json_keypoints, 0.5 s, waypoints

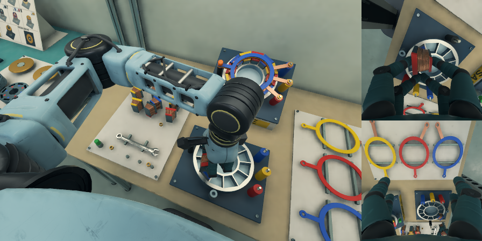R 414 -341 1131, 0 0 -100, -100 0 0, 112, tips 19 -66 131, 19 66 131, -19 66 131, -19 -66 131. L 297 5 1023, 0 -2 -100, 89 46 -1, 26, tips 19 22 130, 19 -21 131, -19 -6 130, -19 3 131. Base. Camera 119 25 1445, 51 21 -83, 38 -93 0
{"right": {"points": [413.9, -341.0, 1250.7, 479.5, -341.2, 1130.6, 347.8, -340.7, 1130.9], "thumb": [18.6, -65.9, 131.1], "index": [18.6, 65.8, 131.2], "middle": [-18.6, 65.7, 131.2], "ring": [-18.6, -65.7, 131.2]}, "left": {"points": [297.4, 7.0, 1142.8, 317.7, 15.4, 1022.6, 276.7, -5.8, 1023.0], "thumb": [18.6, 21.5, 130.1], "index": [18.6, -20.9, 130.8], "middle": [-18.6, -6.5, 130.4], "ring": [-18.6, 3.0, 130.7]}, "base": [0.0, 0.0, 0.000]}

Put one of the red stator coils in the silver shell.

{"right": {"points": [413.8, -340.8, 1250.9, 479.3, -340.9, 1130.7, 347.6, -340.4, 1131.0], "index": [18.6, 65.7, 131.2]}, "left": {"points": [287.4, -34.7, 1140.6, 301.9, -36.1, 1020.4, 270.5, -38.1, 1020.8], "thumb": [18.6, -3.1, 119.5], "index": [18.6, 16.3, 109.8], "middle": [-18.6, 27.9, 104.8], "ring": [-18.6, -31.7, 103.0]}, "base": [-0.1, 0.0, 0.000]}
